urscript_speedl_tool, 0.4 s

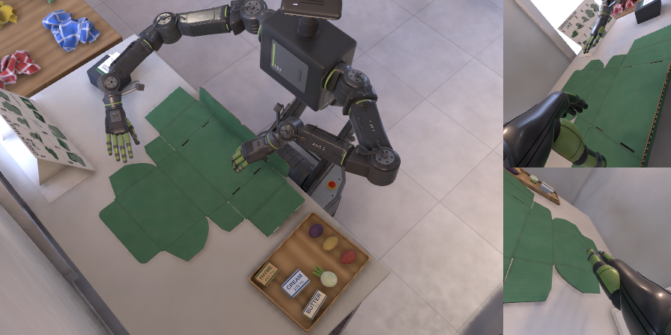R -421 1663 1057, 7 97 -24, 21 -24 -95, 30, tips 55 104 74, 27 143 97, 4 154 102, -18 145 97, -40 122 85. L 16 1575 936, -7 100 -1, 99 7 14, 88, tips 15 5 124, 21 -98 125, 4 -98 125, -12 -99 121, -28 -98 106. Base. Camera 2506, 1 87 50, 100 -1 0

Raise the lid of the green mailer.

speedl(in_tool([-0.058, -0.050, 0.012, -0.09, -0.16, 0.25]), a=5) # right
rq_move(176) # right
set_thumb([0.000, 0.000, 0.000]) # right
set_index([0.000, 0.000, 0.000]) # right
set_middle([0.000, 0.000, 0.000]) # right
set_ring([0.000, 0.000, 0.000]) # right
set_little([0.000, 0.000, 0.000]) # right
speedl(in_tool([-0.132, 0.124, 0.064, -0.01, 0.04, 0.54]), a=5) # left
rq_move(21) # left
set_thumb([0.000, 0.000, 0.000]) # left
set_index([0.000, 0.000, 0.000]) # left
set_middle([0.000, 0.000, 0.000]) # left
set_ring([0.000, 0.000, 0.000]) # left
set_little([0.000, 0.000, 0.000]) # left
set_base([0.000, 0.000, 0.000])
